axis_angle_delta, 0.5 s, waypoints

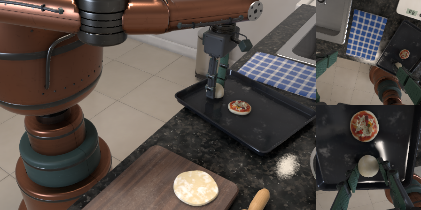R 526 223 37, -1 0 -100, 0 -100 0, 48. L 631 454 319, 0 0 -100, 0 -100 0, 138. Camera 895 -557 585, -49 65 -59, 80 60 -1

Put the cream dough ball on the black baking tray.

right position: 0.0 0.2 -1.2; rotation: 0.66 -0.76 0.00 0.6
left position: 0.0 0.0 0.0
